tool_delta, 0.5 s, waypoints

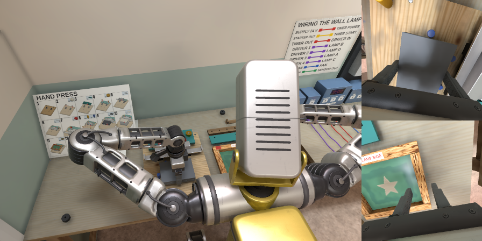R 379 739 598, 0 100 0, 99 0 17, 46. L -37 763 513, -1 100 0, -16 0 99, 98. Base. Camera 814, -2 68 73, 100 3 0

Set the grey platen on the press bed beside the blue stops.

R500500500 L501501513500500500489 B500500500
